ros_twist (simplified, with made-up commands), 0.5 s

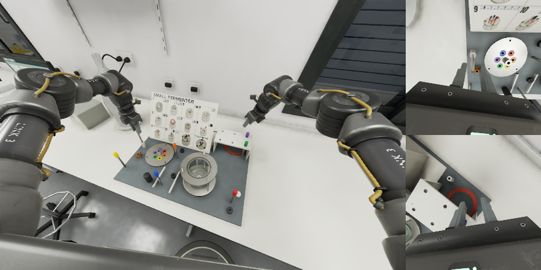R 748 -189 164, 27 22 -94, 62 -78 0, 34. L 640 436 155, 0 0 -100, -42 -91 0, 30. Base. Camera 131 8 682, 69 7 -72, 10 -99 0

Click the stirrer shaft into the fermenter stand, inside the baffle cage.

right_twist: {linear: {x: 0.000, y: 0.000, z: 0.000}, angular: {x: 0.00, y: 0.00, z: 0.00}}
right_gripper: {position: 0.034}
left_twist: {linear: {x: 0.000, y: 0.001, z: -0.023}, angular: {x: 0.00, y: 0.00, z: 0.00}}
left_gripper: {position: 0.030}
cmd_vel: {linear: {x: 0.000, y: 0.000}, angular: {z: 0.000}}
